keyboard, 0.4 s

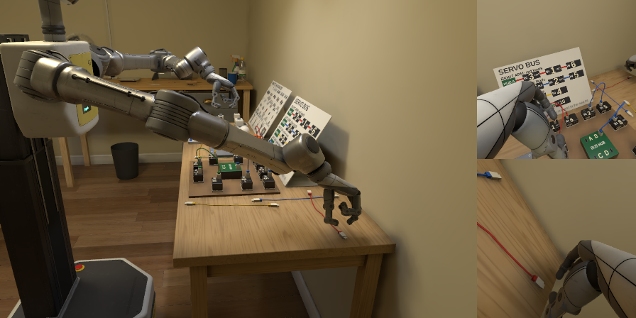R 289 478 792, 8 93 -36, 98 0 21, 13, tips 16 31 122, 18 72 124, 7 47 80, -11 44 71. L -50 273 1324, 4 91 -41, -99 -1 -12, 15, tips 16 -28 122, 18 -73 124, 6 -47 80, -11 -44 71. Base. Camera 1285, 0 35 94, 100 -1 0

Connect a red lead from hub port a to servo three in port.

R> d7 f33 w2 q3 L> x1
